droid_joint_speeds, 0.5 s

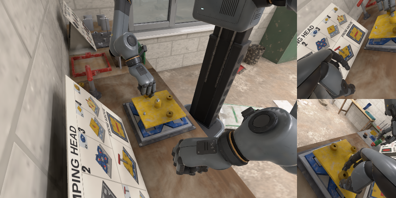R joints 78 44 -106 76 -37 35 102, 541 -10 866, 0 -1 -100, 1 100 -1, 9, tips 17 28 124, 25 64 125, 6 45 64, -14 42 57. L joints 69 57 -101 42 -21 52 95, 686 326 915, 0 0 -100, -57 82 0, 24, tips 17 -19 124, 26 -74 125, 6 -44 75, -13 -41 66. Torso joints 697. Camera 906 402 1324, -51 -55 -66, -75 66 2

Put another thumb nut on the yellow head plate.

[0.98, -0.36, -1.26, 0.70, 0.61, -1.54, 1.64, 1.00, 0.000, 0.000, 0.000, 0.000, 0.000, 0.000, 0.000, 0.000, 0.000, 0.000, 0.000, 0.000, 0.00, 0.01, 0.00, 0.02, 0.00, -0.01, 0.00, 0.75, 0.000, 0.000, 0.000, 0.000, 0.000, 0.000, 0.000, 0.000, 0.000, 0.000, 0.000, 0.000, 0.001]
